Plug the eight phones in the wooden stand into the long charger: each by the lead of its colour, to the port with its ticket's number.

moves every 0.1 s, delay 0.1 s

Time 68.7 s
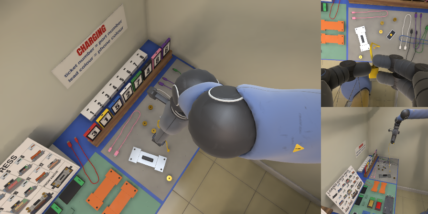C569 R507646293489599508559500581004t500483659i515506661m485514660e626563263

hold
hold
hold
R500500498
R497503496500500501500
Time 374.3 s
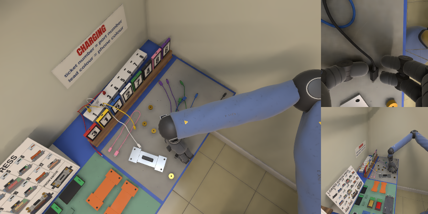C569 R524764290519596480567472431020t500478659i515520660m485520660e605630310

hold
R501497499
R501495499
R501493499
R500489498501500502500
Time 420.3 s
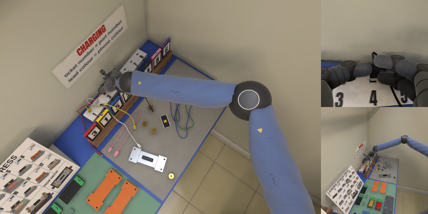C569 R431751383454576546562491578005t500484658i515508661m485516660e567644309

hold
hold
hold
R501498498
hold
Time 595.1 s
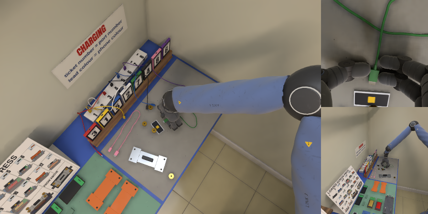C569 R511766334499600500563500422012t500482657i515517658m485517658e580598293

Rt500502500m500498501
hold
Rm500498500
Rt500502500i500498500m500497500
hold
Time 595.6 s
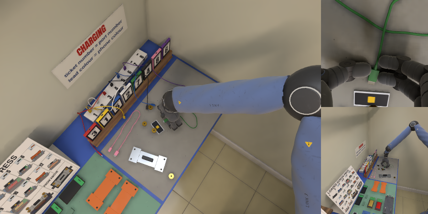C569 R511766334499600500563500422010t500483657i515516658m485516658e580598293

hold
R501498499t500502500
R501495499
R501492499e496498498
R501488498t500503499i500498500m500496499e497496497
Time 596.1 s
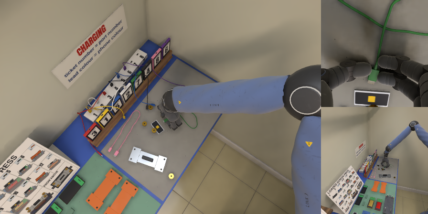C569 R511765335499600500563500422009t500484658i515515658m485516659e580597292

R501485498
R502483499
R502481500
R501480500
R501487499i500498500
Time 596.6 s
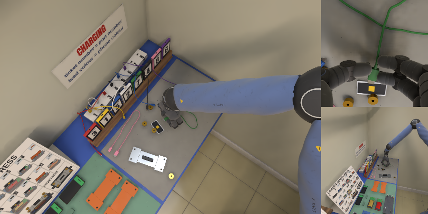C569 R512757334499600500563501422008t500484658i515514659m485515660e582591289

R501494499
hold
Rt500504499m500496499
R501499499
R501502499i500498499
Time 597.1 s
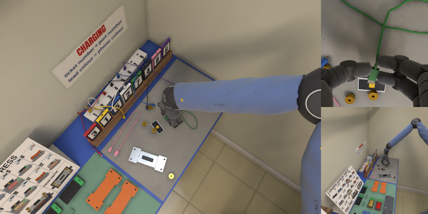C569 R512756334499600500563500422008t500484658i515513660m485515660e582591288

R501505499500501500500t500504498m500495498
R501511499500502500500
R501516499500503500500
R501516499500503500500
R501513500501502501500
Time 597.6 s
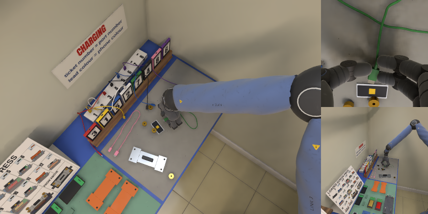C569 R512763334500600499560500420008t500484658i515513659m485515660e581595292

R501508499
R501504499
hold
hold
hold
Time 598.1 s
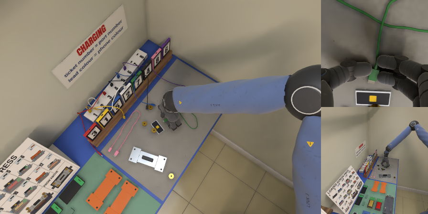C569 R511766334499600500559501419007t500484658i515513659m485515660e580597293

Rt500503498i500499499m500496498
Rt500499499i500503500m500500499
Rt500495500i500507501m500504500
Rt500494501i500507501m500505500
Rt500494501m500505500
Rt500497500
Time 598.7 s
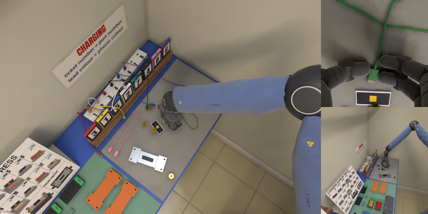C569 R511766334499600500559501419017t500479659i515519660m485519660e580597293

Ri500501500m500501500
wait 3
R501497499
R501496499
R501496499
hold
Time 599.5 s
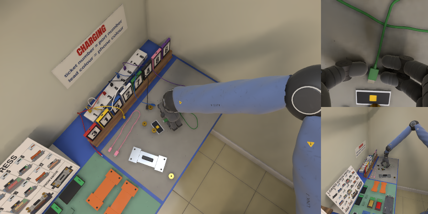C569 R511765334499600500559501419021t500477658i515521660m485521660e581597293

hold
hold
R499499498500506500500
R498499497500511500500
R499501498500508500500
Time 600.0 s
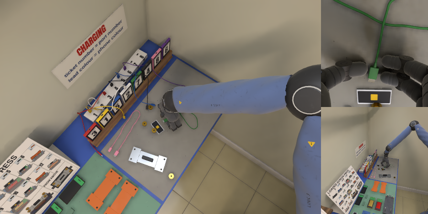C569 R511765334499600500552501415021t500477658i515521660m485521660e581598293

R500502499500503500500
hold
hold
Rt500505500i500496500m500496500
Rt500506500i500495500m500495500
Rm500495500
